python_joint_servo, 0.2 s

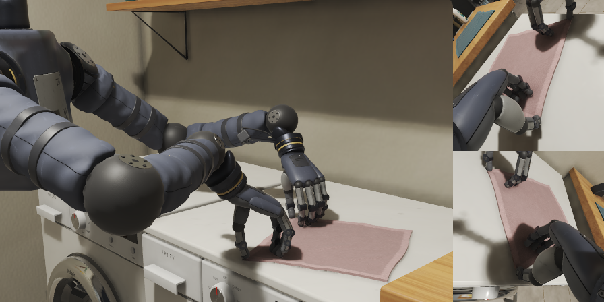R joints 68 31 -88 113 -145 71 -115, 490 -14 16, 1 0 -100, 91 41 1, 41, tips 15 18 124, 21 75 125, 4 75 125, -12 74 122, -28 76 109. L joints 42 37 -36 89 74 -75 -38, 566 179 16, 1 -1 -100, -41 91 -1, 41, tips 15 -19 124, 21 -75 125, 4 -75 125, -12 -74 122, -28 -76 109. Torso joints 682. Camera 519 -1024 405, -8 98 -20, 100 8 -3
right.servo_j([1.185, 0.534, -1.535, 1.980, -2.522, 1.237, -2.014])
right.gripper.move(0.041)
right.move_thumb(0.015, 0.018, 0.124)
right.move_index(0.021, 0.075, 0.125)
right.move_middle(0.004, 0.075, 0.125)
right.move_ring(-0.012, 0.074, 0.122)
right.move_little(-0.028, 0.076, 0.109)
left.servo_j([0.730, 0.640, -0.633, 1.548, 1.288, -1.304, -0.655])
left.gripper.move(0.041)
left.move_thumb(0.015, -0.019, 0.124)
left.move_index(0.021, -0.075, 0.125)
left.move_middle(0.004, -0.075, 0.125)
left.move_ring(-0.012, -0.074, 0.122)
left.move_little(-0.028, -0.076, 0.109)
torso.move(0.682)

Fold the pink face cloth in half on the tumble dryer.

right.servo_j([1.184, 0.527, -1.537, 1.959, -2.516, 1.227, -2.024])
right.gripper.move(0.025)
right.move_thumb(0.016, 0.032, 0.122)
right.move_index(0.021, 0.068, 0.124)
right.move_middle(0.004, 0.072, 0.125)
right.move_ring(-0.012, 0.071, 0.122)
right.move_little(-0.028, 0.072, 0.109)
left.servo_j([0.733, 0.629, -0.641, 1.533, 1.281, -1.302, -0.658])
left.gripper.move(0.025)
left.move_thumb(0.016, -0.033, 0.122)
left.move_index(0.021, -0.068, 0.124)
left.move_middle(0.004, -0.072, 0.125)
left.move_ring(-0.012, -0.071, 0.122)
left.move_little(-0.028, -0.072, 0.109)
